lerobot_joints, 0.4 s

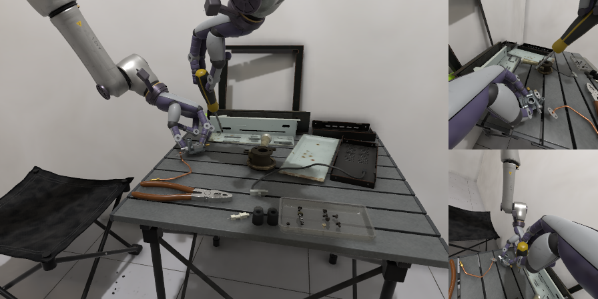R joints 6 67 94 -111 -34 34, 565 -29 197, -1 26 -96, 23 94 25, 19, tips 13 33 136, 24 68 138, 6 69 138, -11 28 71. L joints 17 95 61 -112 -35 83, 602 62 23, -30 -55 -78, -88 48 0, 31, tips 17 -29 136, 24 -73 137, 6 -79 137, -11 -28 70. Camera 145 -487 320, 66 63 -40, 69 -72 -1
{"right_j1.pos": 5.8, "right_j2.pos": 66.7, "right_j3.pos": 94.2, "right_j4.pos": -111.3, "right_j5.pos": -34.5, "right_j6.pos": 34.1, "right_grip.pos": 18, "right_thumb_x.pos": 12.8, "right_thumb_y.pos": 33.2, "right_thumb_z.pos": 136.4, "right_index_x.pos": 23.9, "right_index_y.pos": 68.1, "right_index_z.pos": 137.9, "right_middle_x.pos": 5.5, "right_middle_y.pos": 68.6, "right_middle_z.pos": 137.6, "right_ring_x.pos": -11.0, "right_ring_y.pos": 27.6, "right_ring_z.pos": 70.7, "left_j1.pos": 17.0, "left_j2.pos": 94.7, "left_j3.pos": 61.5, "left_j4.pos": -111.7, "left_j5.pos": -34.8, "left_j6.pos": 83.0, "left_grip.pos": 29, "left_thumb_x.pos": 17.0, "left_thumb_y.pos": -28.9, "left_thumb_z.pos": 136.3, "left_index_x.pos": 24.5, "left_index_y.pos": -73.4, "left_index_z.pos": 136.7, "left_middle_x.pos": 5.5, "left_middle_y.pos": -78.5, "left_middle_z.pos": 137.2, "left_ring_x.pos": -11.0, "left_ring_y.pos": -28.0, "left_ring_z.pos": 70.4}

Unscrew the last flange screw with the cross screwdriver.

{"right_j1.pos": 5.2, "right_j2.pos": 67.5, "right_j3.pos": 90.6, "right_j4.pos": -111.2, "right_j5.pos": -34.8, "right_j6.pos": 54.9, "right_grip.pos": 3, "right_thumb_x.pos": 15.5, "right_thumb_y.pos": 58.2, "right_thumb_z.pos": 127.8, "right_index_x.pos": 23.0, "right_index_y.pos": 56.1, "right_index_z.pos": 134.1, "right_middle_x.pos": 5.5, "right_middle_y.pos": 54.9, "right_middle_z.pos": 131.7, "right_ring_x.pos": -10.9, "right_ring_y.pos": 28.0, "right_ring_z.pos": 71.1, "left_j1.pos": 17.1, "left_j2.pos": 95.3, "left_j3.pos": 61.1, "left_j4.pos": -111.7, "left_j5.pos": -34.7, "left_j6.pos": 82.8, "left_grip.pos": 14, "left_thumb_x.pos": 14.0, "left_thumb_y.pos": -49.9, "left_thumb_z.pos": 130.3, "left_index_x.pos": 25.5, "left_index_y.pos": -68.4, "left_index_z.pos": 135.7, "left_middle_x.pos": 4.5, "left_middle_y.pos": -61.5, "left_middle_z.pos": 131.2, "left_ring_x.pos": -11.0, "left_ring_y.pos": -28.5, "left_ring_z.pos": 70.6}
